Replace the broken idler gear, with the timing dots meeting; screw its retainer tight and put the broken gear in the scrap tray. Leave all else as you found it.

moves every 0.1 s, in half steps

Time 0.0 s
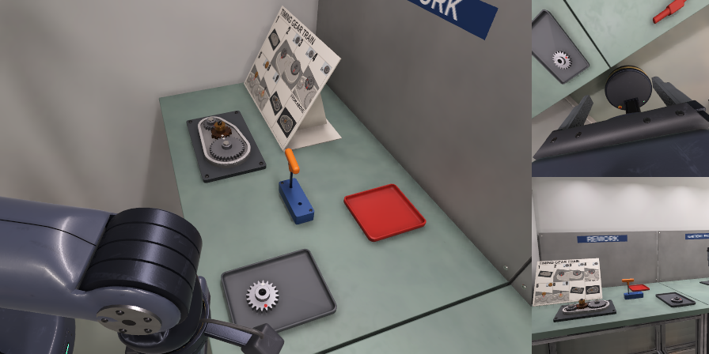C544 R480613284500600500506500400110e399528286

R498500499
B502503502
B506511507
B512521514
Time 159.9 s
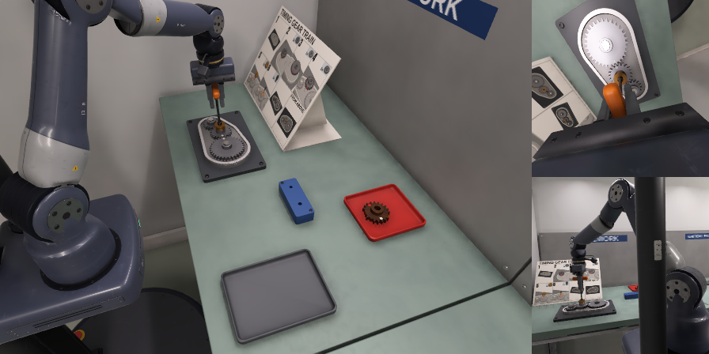C544 R464635464500600500402500480017e425540399

R500500497500516500500
R500500497500520500500
R500500497500520500500
hold
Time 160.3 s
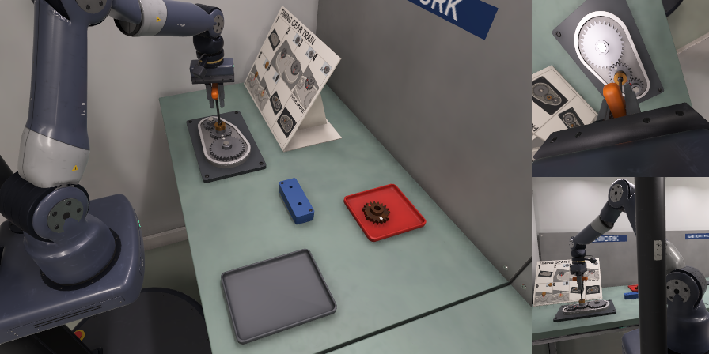C544 R464635464500600500400500493017e425540399

hold
hold
R500500497500510500500
R500500497500518500500
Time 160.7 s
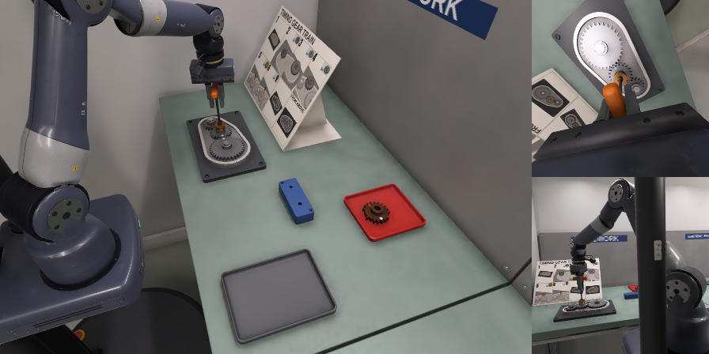C544 R464635464500600500400500497017e424540399

R500500497500520500500
R500500497500518500500
R500500497500512500500
hold
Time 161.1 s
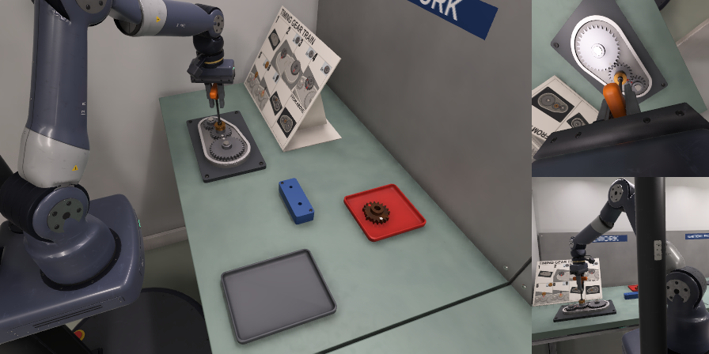C544 R464635464500600500400500507017e424540399

hold
R500500497500510500500
R500500497500518500500
R500500497500520500500
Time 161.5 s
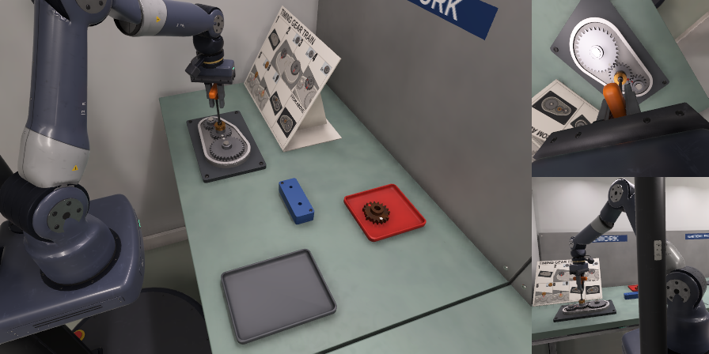C544 R464635464500600500401500515017e424540399

R500500497500518500500
R500500497500512500500
hold
hold
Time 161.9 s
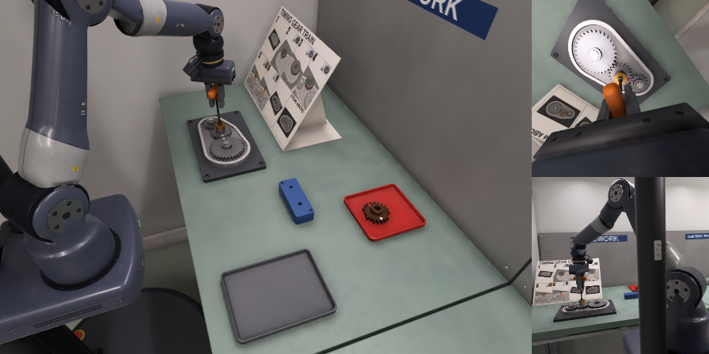C544 R464635464500600500402500521017e424540399

R500500497500508500500
R501500498500516500500
R501500498500518500500
R500500497500518500500
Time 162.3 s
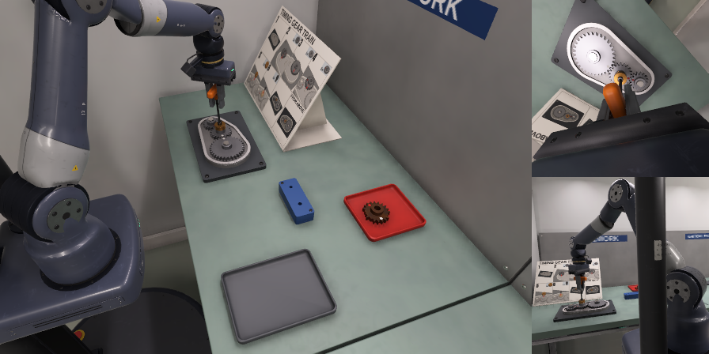C544 R464635464500600500405500530017e425540399

hold
hold
hold
R501498498500494500500
